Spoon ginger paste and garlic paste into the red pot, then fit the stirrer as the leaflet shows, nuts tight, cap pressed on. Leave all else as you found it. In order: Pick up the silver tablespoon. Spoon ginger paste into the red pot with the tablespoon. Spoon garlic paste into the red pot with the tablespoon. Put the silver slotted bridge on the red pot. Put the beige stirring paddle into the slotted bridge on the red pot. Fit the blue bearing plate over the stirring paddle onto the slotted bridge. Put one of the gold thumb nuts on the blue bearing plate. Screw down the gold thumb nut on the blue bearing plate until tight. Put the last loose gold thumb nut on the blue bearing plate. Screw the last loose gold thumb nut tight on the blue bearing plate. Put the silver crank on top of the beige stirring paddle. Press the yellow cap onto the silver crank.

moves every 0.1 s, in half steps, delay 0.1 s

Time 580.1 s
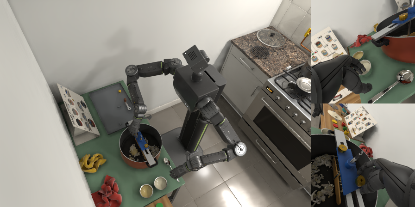C553 R489857447500600500462500408010t497524605i528554605m505538559r491535552l482534547e479802542 L556871387489597521588500548035t513485605i518437605m503437605r490436602l476434592e653830413

Rt509511499i494489497
Rt509506500i494492498
Rt509506500i495493498
Rt509506500i494493498
Rt510506499i494493497
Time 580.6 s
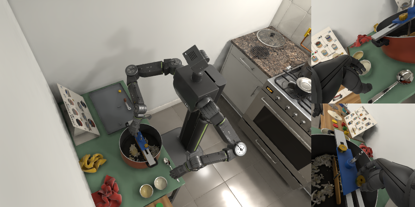C553 R489857447500600500462500408005t500527605i525551605m505538559r491535552l482534547e479802542 L556871387489597521588500548035t513485605i518437605m503437605r490436602l476434592e653830413

Rt511507498i493493497
Rt512507498i493493497
Rt512509497i494492497
Rt511510497i495491497
Rt509511497
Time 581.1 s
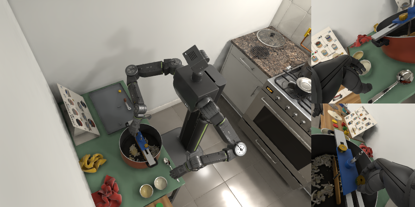C553 R489857447500600500462500408011t508522605i516555606m505538559r491535552l482534547e479802542 L556871387489597521588500548035t513485605i518437605m503437605r490436602l476434592e653830413

Rt505500500i498501500
Rt503497500i499504500
Rt502496500i499505500
Rt498497500i503503500
Rt490501500i509500500
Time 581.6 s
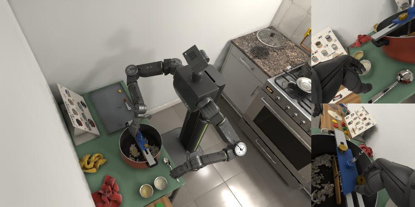C553 R489857448500600500462500408017t514519605i512560605m505538559r491535552l482534547e479802542 L556871387489597521588500548035t513485605i518437605m503437605r490436602l476434592e653830413

Rt485505500i514495500
Rt485508499i513493500
Rt493509499i507492499
Rt502510500i499491499
Rt508511500i494489498
